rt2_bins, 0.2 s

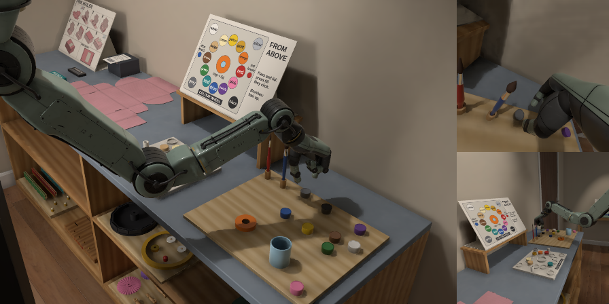R 719 327 93, 2 1 -100, 88 47 2, 22, tips 20 28 149, 20 85 150, 8 52 89, -13 48 80. Base. Camera 554 -799 831, -5 86 -51, 100 7 2

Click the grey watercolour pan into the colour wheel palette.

0 131 129 120 128 128 126 208 128 128 128 128 128 128 128 128 128 128 128 128 128 128 128
